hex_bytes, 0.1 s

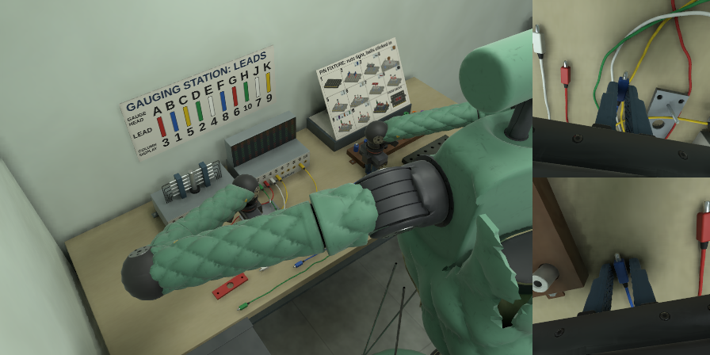R 347 1320 1286, 0 100 0, 53 0 -85, 22. L -122 1259 975, 0 100 0, -51 0 86, 11. Base. Camera 1332, -4 72 70, 100 5 0

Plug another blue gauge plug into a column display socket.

7FF8008007FC80C7FFFB8800800800800800800FFF800800800
